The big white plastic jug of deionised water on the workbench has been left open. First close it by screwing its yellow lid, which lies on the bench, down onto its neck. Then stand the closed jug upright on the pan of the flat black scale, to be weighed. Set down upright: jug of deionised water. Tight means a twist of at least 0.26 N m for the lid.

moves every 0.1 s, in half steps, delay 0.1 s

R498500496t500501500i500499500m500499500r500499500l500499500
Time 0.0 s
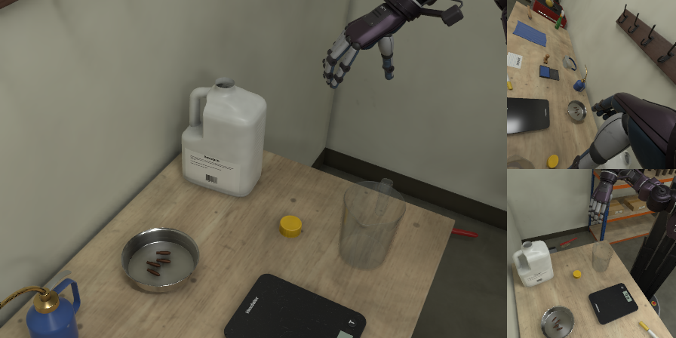C540 R549623463500600500405500470081t513490603i518589604m503590605r489590602l476588586e623600507

R494516502500492500500t500504501i500495501m500495500r500495500l500497502e508498498
R483542513500482500500i500493501e512500499
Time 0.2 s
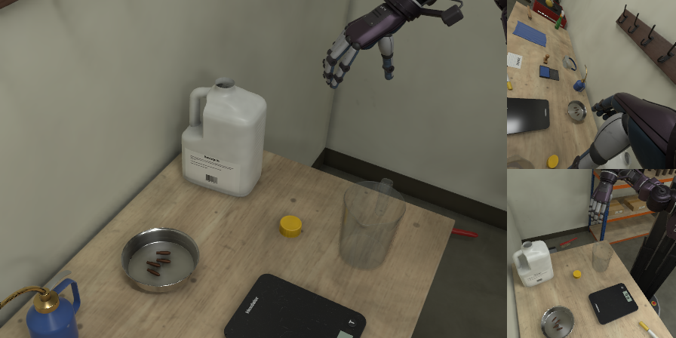C540 R549624463500600500405500468081t513491604i518587605m503588605r489588602l476587586e623600507

R475564523500472500500t500506501m500495500r500495500e504514502
R471574526500468500500t500504501i500499500m500499500r500496500l500497502
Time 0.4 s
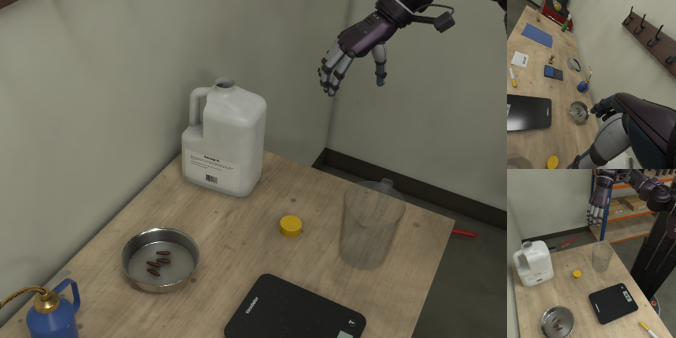C540 R546631466501600499409500458077t513494604i518582605m503585605r490585602l476585587e624601508

R468578528500466500500t500511502i500496501m500498500
R468580528502464500500t500501500i500499500m500499500r500499500
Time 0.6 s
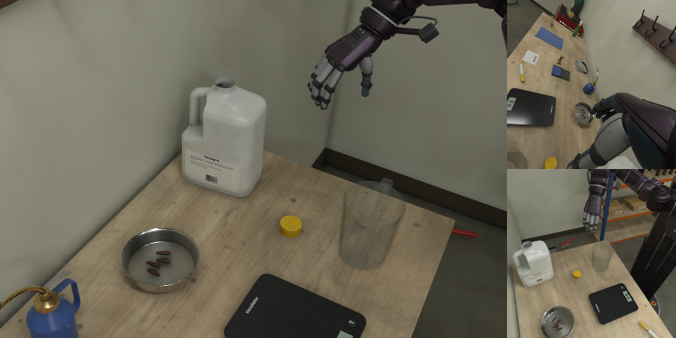C540 R543639469501600499415500447073t513498605i518582606m503584605r490582602l476583588e622604508

R470578528502466502500t500508501i500495501m500497500
R471580526502466502500t500513500i500493500m500496500
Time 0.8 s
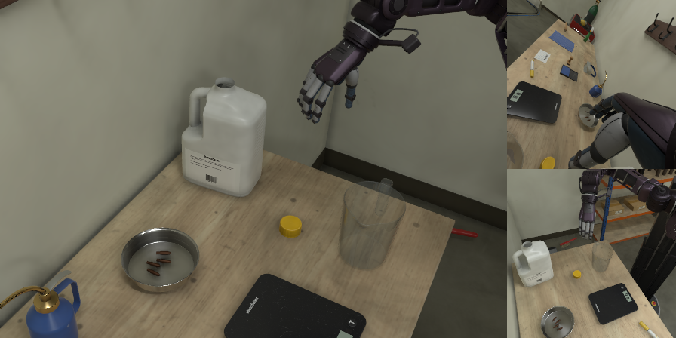C540 R539648473501600499423500436068t513500605i518580606m503583605r490582602l476583589e619607509

R473580525502464500500t500497499i500501499m500499500
R475580525502464500500i500505499
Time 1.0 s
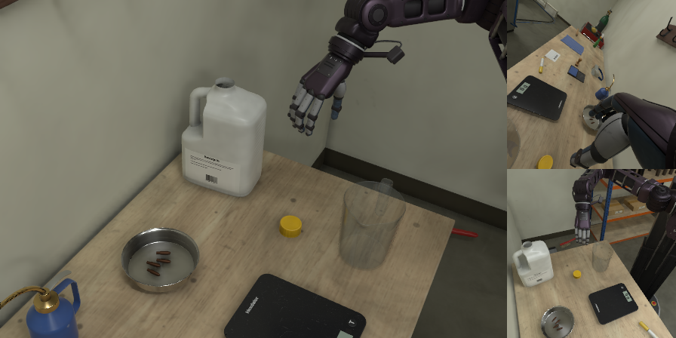C540 R536657476501600500432500427058t513508606i518575606m503581605r490582602l476583589e615610510

R479584521500464500500
R481584517500466500500
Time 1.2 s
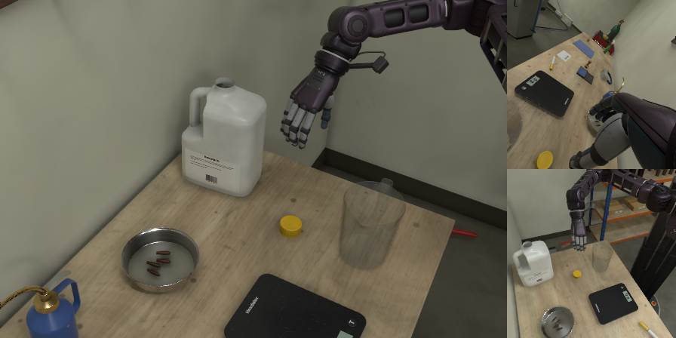C540 R534666478501600499443500418070t513499605i518581605m503582605r490582602l476583589e610613510

R485584511502468502500
R490580507502470502500
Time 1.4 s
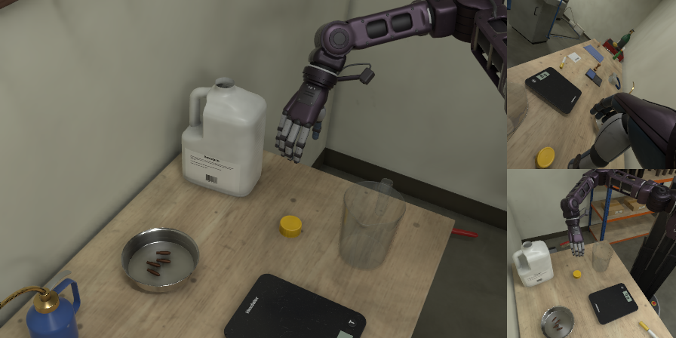C540 R532675480501600499453500412072t513498604i518582605m503582605r490582602l476583589e604615509

R494574504502478500500
R498564500
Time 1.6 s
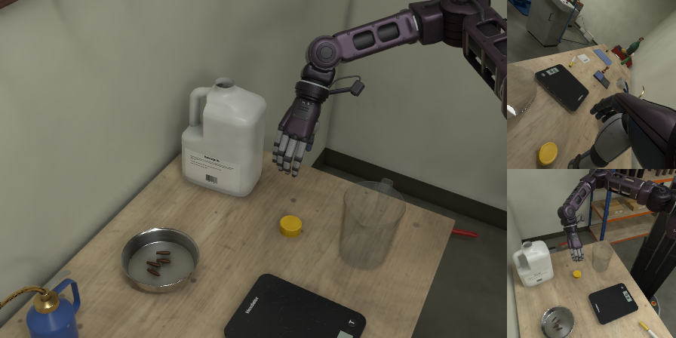C540 R531684481501600500461500408072t513498604i518582605m503582605r490582602l476583589e600618509

R500540498
hold
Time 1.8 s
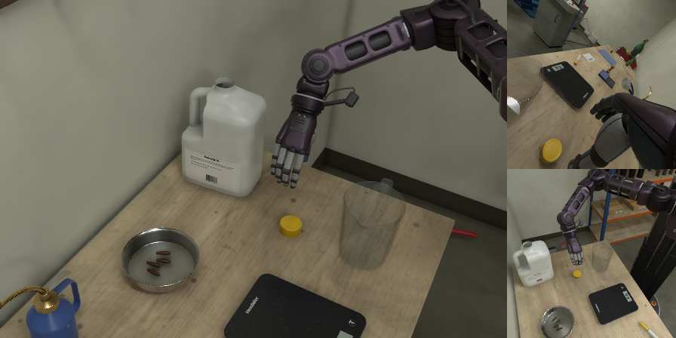C540 R531689481501600500462500408072t513497604i518582605m503582605r490582602l476583589e598618508

R502502498
hold
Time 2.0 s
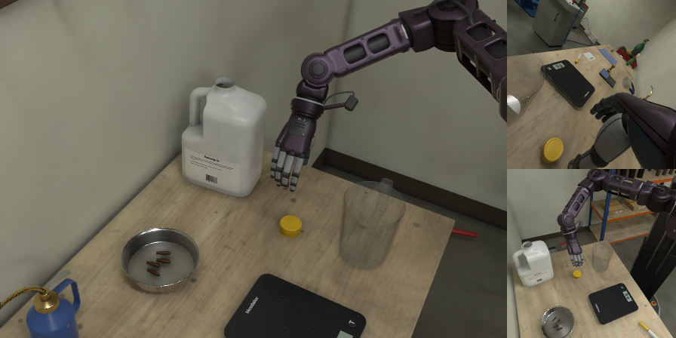C540 R531689481501600500462500408072t513497604i518582605m503582605r490582602l476583589e598618508

hold
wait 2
R500496494
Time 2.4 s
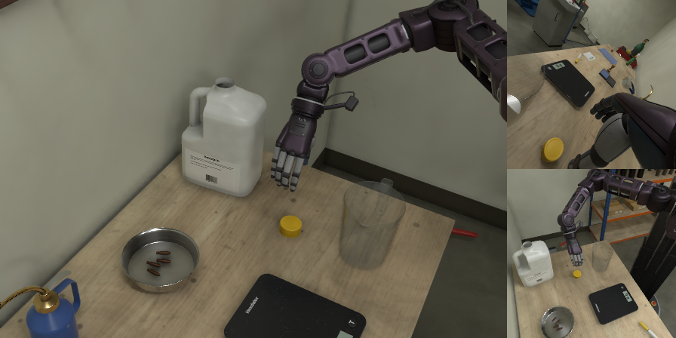C540 R531689481501600500462500408072t513497604i518582605m503582605r490582602l476583589e598618508

hold
hold
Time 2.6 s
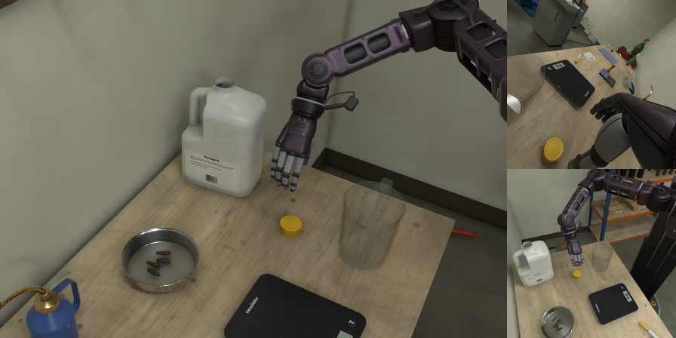C540 R531689481501600500462500408072t513497604i518582605m503582605r490582602l476583589e598618508

hold
R500504498
R500514498e498516500
